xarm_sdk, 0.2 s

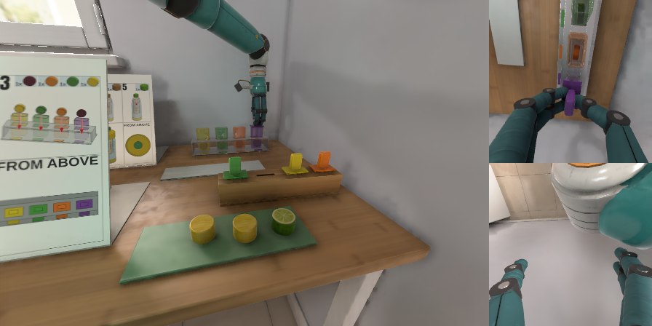R 132 -310 430, 20 -9 -97, 44 90 1, 126, tips 0 -75 146, 12 74 147, -12 74 147. L 587 536 112, -1 -4 -100, 42 91 -4, 7, tips 0 12 144, 12 -11 146, -12 -12 146. Base. Head 52 24. Camera 157 72 217, 57 72 -41, 78 -62 0
right.set_servo_cartesian([131.5, -310.0, 430.0, 179.5, 12.9, 153.7])
right.set_gripper_position(850)
right.move_thumb(0.0, -74.9, 145.6)
right.move_index(11.5, 73.7, 146.7)
right.move_middle(-11.5, 73.7, 146.7)
left.set_servo_cartesian([586.6, 535.8, 112.0, -177.9, 0.5, 155.0])
left.set_gripper_position(46)
left.move_thumb(0.0, 12.0, 144.3)
left.move_index(11.5, -11.4, 145.9)
left.move_middle(-11.5, -12.4, 145.9)
base.move(0.0, 0.0, 0.0)
head.move(51.6, 24.0)

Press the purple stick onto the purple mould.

right.set_servo_cartesian([131.8, -309.7, 430.5, 179.5, 13.0, 153.7])
right.move_index(11.5, 73.6, 146.8)
right.move_middle(-11.5, 73.6, 146.8)
left.set_servo_cartesian([587.4, 535.2, 120.1, -177.7, 0.5, 154.9])
left.set_gripper_position(0)
left.move_thumb(0.0, -1.0, 138.3)
left.move_index(11.5, -0.5, 141.9)
left.move_middle(-11.5, -2.4, 141.9)
base.move(0.1, 0.0, 0.0)
